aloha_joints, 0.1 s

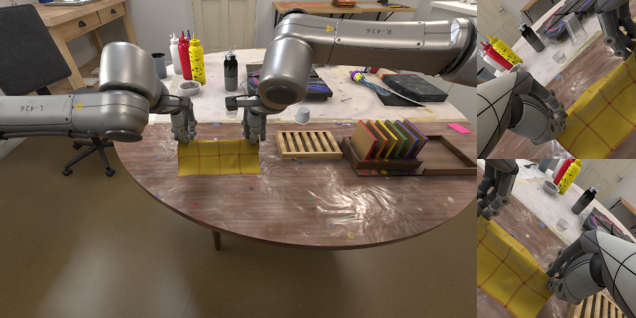R joints 98 45 -75 104 -110 74 -111, 584 9 75, 0 0 -100, 97 26 0, 0, tips 18 47 132, 28 58 135, 6 58 134, -11 55 132. L joints 73 70 -61 137 59 -82 79, 572 183 74, 0 0 -100, -99 11 0, 0, tips 19 -49 132, 28 -59 135, 6 -58 134, -11 -55 131. Torso joints 455. Base. Head 5 42. Camera 138 8 410, 74 6 -67, 9 -100 0
[1.271, 1.219, -1.073, 2.396, 1.037, -1.435, 1.375, 0.00, 0.019, -0.049, 0.132, 0.028, -0.059, 0.135, 0.006, -0.058, 0.134, -0.011, -0.055, 0.131, 1.703, 0.794, -1.310, 1.823, -1.917, 1.292, -1.932, 0.00, 0.018, 0.047, 0.132, 0.028, 0.058, 0.135, 0.006, 0.058, 0.134, -0.011, 0.055, 0.132, 0.455, 0.000, 0.000, 0.000, 0.087, 0.732]

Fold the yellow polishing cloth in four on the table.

[1.298, 1.224, -1.055, 2.390, 1.079, -1.448, 1.367, 0.00, 0.021, -0.075, 0.118, 0.022, -0.042, 0.127, 0.006, -0.051, 0.130, -0.011, -0.055, 0.131, 1.718, 0.803, -1.298, 1.815, -1.892, 1.301, -1.951, 0.00, 0.021, 0.075, 0.117, 0.022, 0.042, 0.127, 0.006, 0.051, 0.130, -0.011, 0.055, 0.132, 0.455, 0.000, 0.000, 0.000, 0.088, 0.732]
